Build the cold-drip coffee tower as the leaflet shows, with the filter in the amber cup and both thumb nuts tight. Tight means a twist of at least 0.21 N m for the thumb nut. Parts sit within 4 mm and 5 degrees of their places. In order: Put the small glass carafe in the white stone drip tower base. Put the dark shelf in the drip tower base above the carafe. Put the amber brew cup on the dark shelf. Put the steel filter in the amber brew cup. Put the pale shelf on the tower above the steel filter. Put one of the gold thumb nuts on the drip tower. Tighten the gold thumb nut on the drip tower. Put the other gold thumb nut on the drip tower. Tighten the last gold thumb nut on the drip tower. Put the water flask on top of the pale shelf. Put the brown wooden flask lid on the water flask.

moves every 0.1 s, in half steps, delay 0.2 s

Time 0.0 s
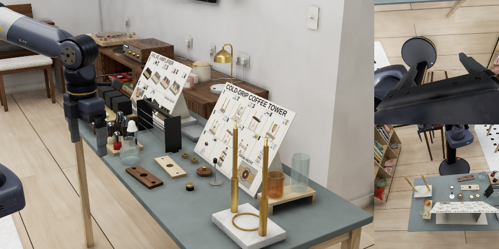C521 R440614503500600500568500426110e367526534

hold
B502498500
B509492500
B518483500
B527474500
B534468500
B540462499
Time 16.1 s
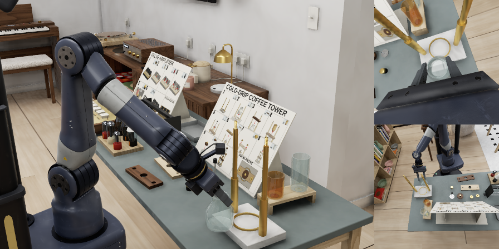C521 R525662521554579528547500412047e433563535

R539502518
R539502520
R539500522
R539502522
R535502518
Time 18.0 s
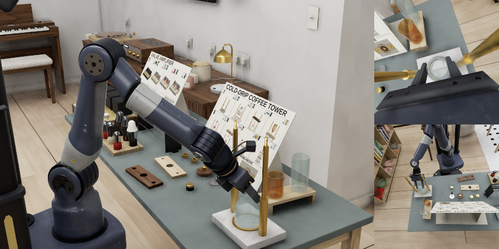C521 R544664529554579528547500412047e448567533

R498502500
R498504500
R500504500
R500504500
R500504500
R498504500
R500498500
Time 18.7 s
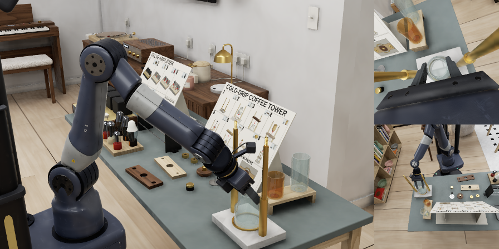C521 R544665529554579528547499412047e448567532

hold
hold
hold
hold
hold
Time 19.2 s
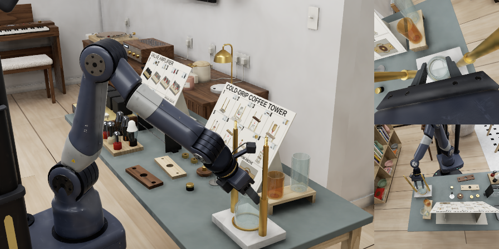C521 R544665528554579528547500412047e448567532

R498500500500500500515
hold
hold
hold
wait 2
R496494500
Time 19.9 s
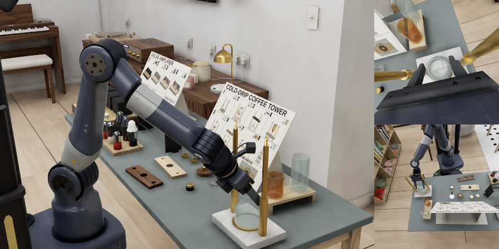C521 R544665528554579528547500412062e448567532

R492488498
R484480491
R475472485
R465466482
R453464480500500500505
R437466479
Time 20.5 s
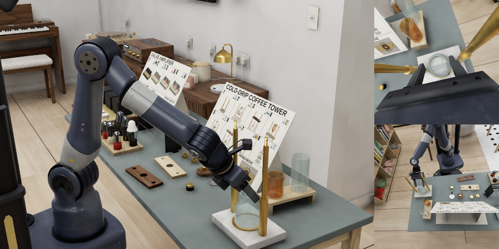C521 R540661527554579528547500412062e444565533

R425472484500496500500
R430484507500486500500
R441496533500478500500
R455506554500470500500
R463510564500466502500
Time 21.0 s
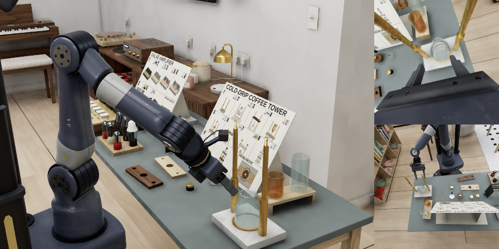C521 R524653523553579530550499414067e429562537

R463512570500464502505
R461512572500464500504
R461514572500464500500
R463514568502466500500
R463514568502466500500
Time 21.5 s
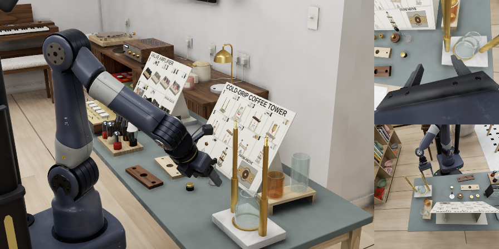C521 R513656540541579545574499433071e424561540

R463512566502464500504
R463514560502464500500
R463516556502466500500
R461516556502466500500
R461518556502466502500
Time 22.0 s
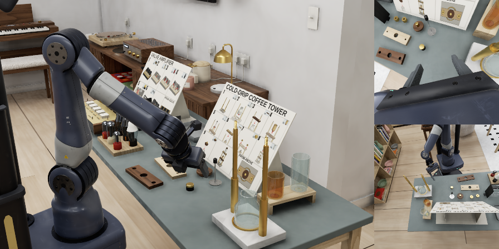C521 R503660558525579556592499460075e424561541

R462524552502464502500
R466526546502466500500
R464528546504466500500
R462528546504464500500
R462528546502464500500
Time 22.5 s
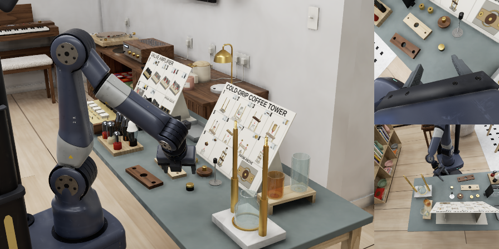C521 R492666573505578562600500492075e429562541

R462528546502466502500
R462526544504466502500
R460528542504466500500
R462528540502466500500
R464528540502466500500
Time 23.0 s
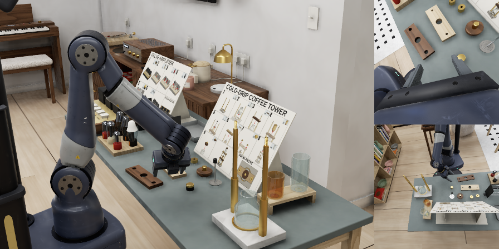C521 R482673585484576563597500525075e438563544

R468526538504468500500
R472522533502474502500
R479516523502482502500
R489510513502490500500
hold
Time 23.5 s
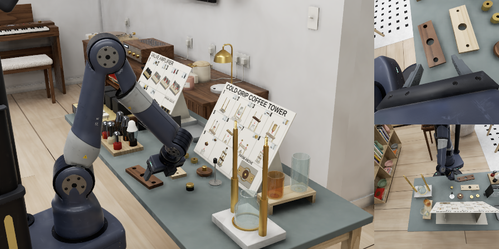C521 R473681596466575557585500552075e448566550

R500500500500498500500
hold
hold
R498500500
R498502500
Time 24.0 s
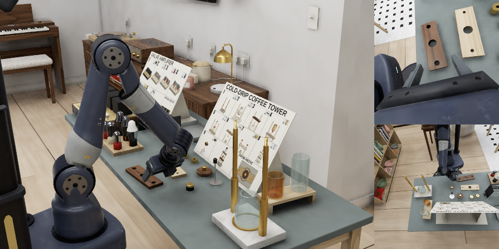C521 R471682597463574555583499556075e450567552

R498504500500500500503
R496506502
R494506504500500500496
R494508504500500500495
R494508504
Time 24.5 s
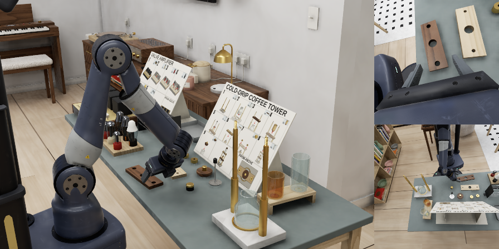C521 R470683598463574555583500556078e450568552

R496508504
R496506504
R494508506
R494508506
R496508506500500500503
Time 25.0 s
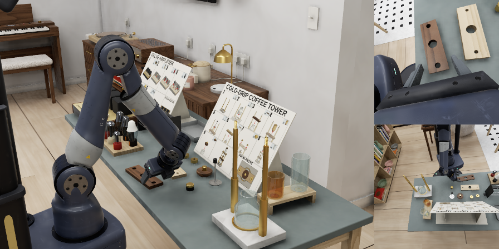C521 R469685599463574555583500556073e452568553

R496508504
R494508504500498500495
R494506506
R494508506
R494508504
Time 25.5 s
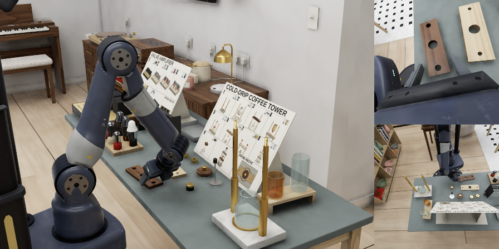C521 R468688601462574555582500557071e453569555

R494508504
R496506504
R498504502500500500503
hold
hold
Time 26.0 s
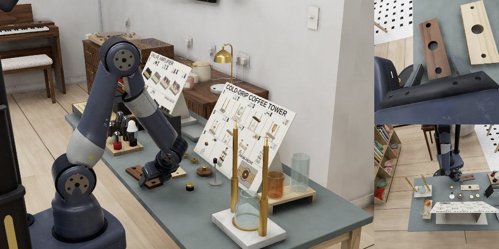C521 R467690603462574555582500557071e455570557

R500498500500500500496
hold
hold
hold
R500500498500500500460
R500500498500500500460
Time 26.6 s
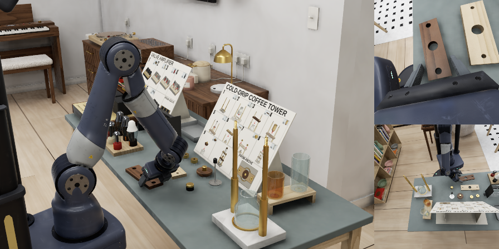C521 R467690603462575555582500557070e455570557

R500500500500500500460
R500500500500500500490
R500500500500500500490
R500500500500500500490
hold
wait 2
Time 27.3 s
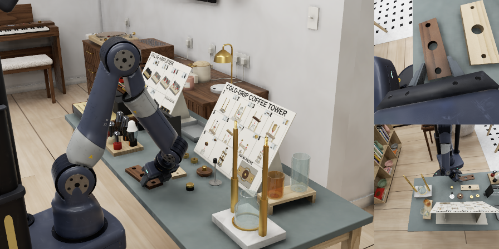C521 R467690603462575555582500557055e455570557

hold
R500494498
R500488498
R500478498
R500470500500502500500
R502462498500504500500
R504458498502508500500
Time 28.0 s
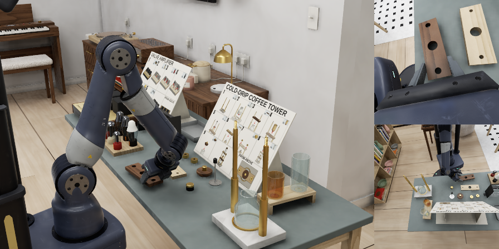C521 R467687602462575555582500557055e453569556

R508456498502516500500
R512456499500522502500
R516458499500524502500
R516460497500524500500
R516458497500526500500
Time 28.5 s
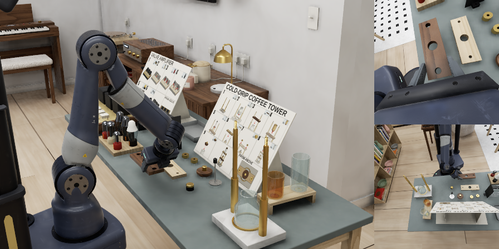C521 R469675602470575559589500545055e441564551

R516458497502526500500
R514462497502522500500
R512466497500518500500
R510476500500514500500
R508486500500508500500
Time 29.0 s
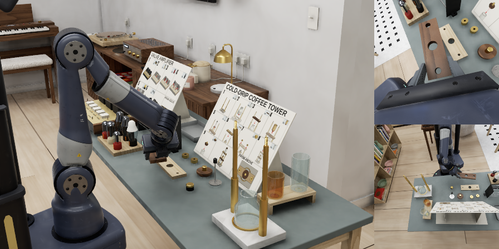C521 R473665602484574565597500524055e427562545

R504494500500504500500
hold
hold
R502494498502504500500
R506488498502508500500
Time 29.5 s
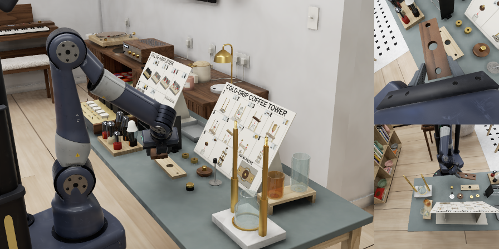C521 R475662602488575565598500519055e423561544

R514478497500516500500
R520468497500524500500
R524462493500530500500
R524460493500534500500
R524460493500536500500
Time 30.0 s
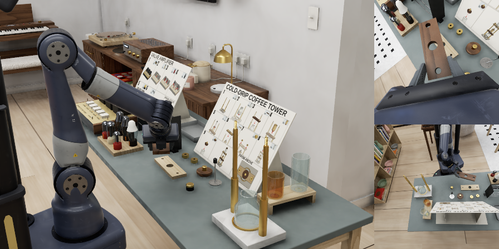C521 R478657601497574567600500504055e417561542

R524458493502536500500
R528456491502536500500
R527456489500536500500
R527454489500534500500
R527454489500534500500
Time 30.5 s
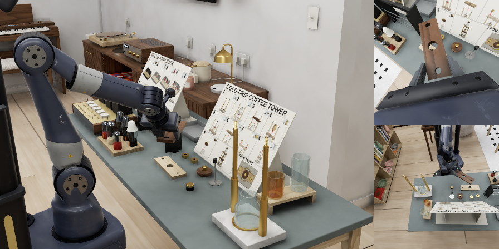C521 R485646599520574564596500471055e404562538

R525456489500536500500
R525458489500536500500
R525458489500536500500
R527462487500536500500
R527462483502536500500
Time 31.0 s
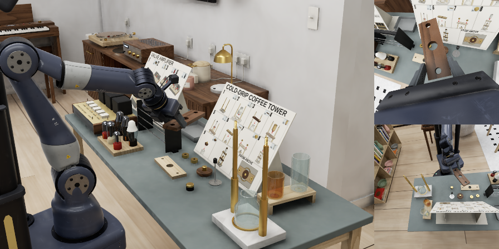C521 R492634596539575554581500441055e395564533

R527462481502536500500
R529464479500536500500
R529466477500536500500
R529466477500536500500
R527466477500536498500
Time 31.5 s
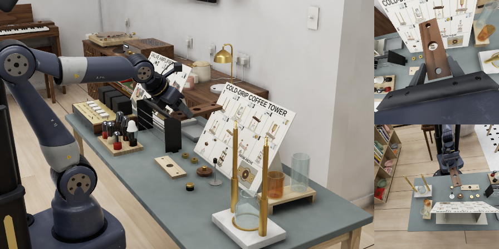C521 R499624591555575538557500418055e393565530

R527468473500536498500
R529470471502536500500
R529470469502536500500
R528472467500536500500
R526474465500536500500
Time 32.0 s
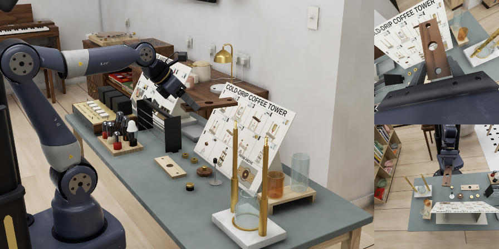C521 R507615583564574518527501404055e396565529

R526474465500536500500
R526474465500536500500
R526474465500536500500
R524474463498536500500
R524476461498536500500
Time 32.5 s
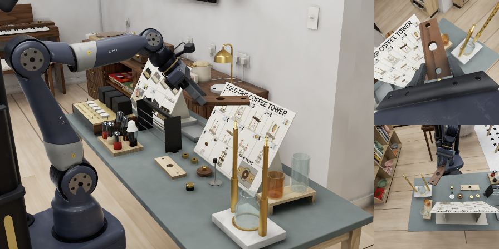C521 R514608574567575496493501400055e401563533

R526482459500536500500
R528488457500536500500
R528492459500536498500
R528494459500536498500
R528498457500534500500
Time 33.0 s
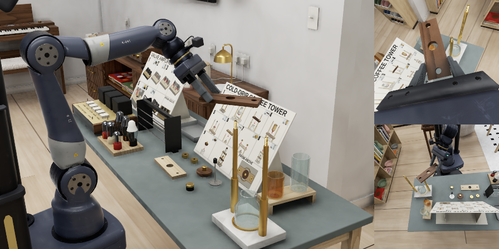C521 R521603563561575474460501408055e409562538

R528502453498534500500
R528508451498536500500
R528512449500536500500
R526512449500534500500
R524512451500534500500
